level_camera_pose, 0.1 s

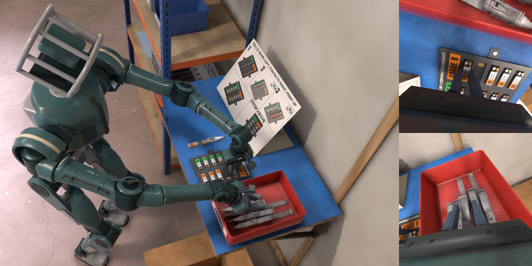R 286 1312 711, 74 66 15, 20 0 -98, 30. L 218 1350 883, 0 100 0, -94 0 -33, 15. Base. Camera 1378, 5 79 62, 100 -6 0
R571828428574566515520500402030 L555837471500600500406500467015 B500500500

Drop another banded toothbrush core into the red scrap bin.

L555838471500600500406500467000
